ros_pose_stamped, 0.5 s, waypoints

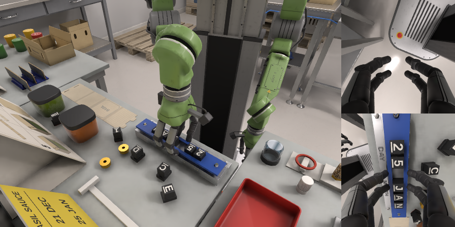R 436 7 892, 0 -1 -100, 97 -26 1, 39, tips 18 -27 146, 18 27 146, -18 27 146, -18 -27 146. L 127 194 577, 0 0 -100, -93 -36 0, 30, tips 18 23 147, 18 -23 146, -18 -23 146, -18 23 146. Base. Camera 802 169 1317, -70 -34 -64, -41 91 -3
right_pose: {position: {x: 0.4358, y: 0.0074, z: 0.8921}, orientation: {x: 0.792, y: 0.610, z: -0.003, w: 0.007}}
right_gripper: {position: 0.0388}
right_thumb: {thumb_x: 0.0184, thumb_y: -0.0274, thumb_z: 0.1463}
right_index: {index_x: 0.0184, index_y: 0.0274, index_z: 0.1462}
right_middle: {middle_x: -0.0184, middle_y: 0.0273, middle_z: 0.1462}
right_ring: {ring_x: -0.0184, ring_y: -0.0275, ring_z: 0.1461}
left_pose: {position: {x: 0.1268, y: 0.1945, z: 0.5771}, orientation: {x: 0.826, y: -0.564, z: 0.000, w: 0.000}}
left_gripper: {position: 0.0304}
left_thumb: {thumb_x: 0.0185, thumb_y: 0.0231, thumb_z: 0.1465}
left_index: {index_x: 0.0184, index_y: -0.0232, index_z: 0.1464}
left_middle: {middle_x: -0.0184, middle_y: -0.0232, middle_z: 0.1464}
left_ring: {ring_x: -0.0184, ring_y: 0.0233, ring_z: 0.1465}
base: {forward: 0.0000, left: 0.0000, turn_left: 0.000}

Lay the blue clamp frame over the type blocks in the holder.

right_pose: {position: {x: 0.4353, y: 0.0079, z: 0.8873}, orientation: {x: 0.792, y: 0.610, z: -0.001, w: 0.006}}
right_gripper: {position: 0.0446}
right_thumb: {thumb_x: 0.0184, thumb_y: -0.0307, thumb_z: 0.1463}
right_index: {index_x: 0.0184, index_y: 0.0308, index_z: 0.1463}
right_middle: {middle_x: -0.0184, middle_y: 0.0308, middle_z: 0.1464}
right_ring: {ring_x: -0.0184, ring_y: -0.0308, ring_z: 0.1462}
left_pose: {position: {x: 0.1264, y: 0.1944, z: 0.5772}, orientation: {x: 0.826, y: -0.564, z: 0.000, w: 0.000}}
left_gripper: {position: 0.0305}
left_thumb: {thumb_x: 0.0184, thumb_y: 0.0234, thumb_z: 0.1469}
left_index: {index_x: 0.0184, index_y: -0.0231, index_z: 0.1471}
left_middle: {middle_x: -0.0184, middle_y: -0.0231, middle_z: 0.1471}
left_ring: {ring_x: -0.0184, ring_y: 0.0231, ring_z: 0.1471}
